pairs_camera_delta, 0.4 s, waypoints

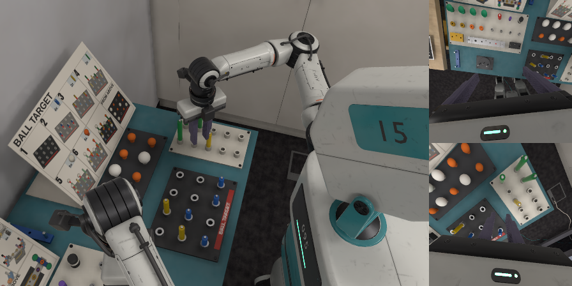R -44 -18 1203, -7 60 80, 85 -38 36, 30. L -147 237 730, -6 60 80, -4 -80 60, 128. Camera 1949, 6 -60 -80

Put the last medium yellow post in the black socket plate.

R: position x=+27 y=-35 z=+51 rotation rx=+0.0 ry=+0.7 rz=+0.0 | L: position x=+0 y=+0 z=+0 rotation rx=-0.1 ry=+0.0 rz=+0.0
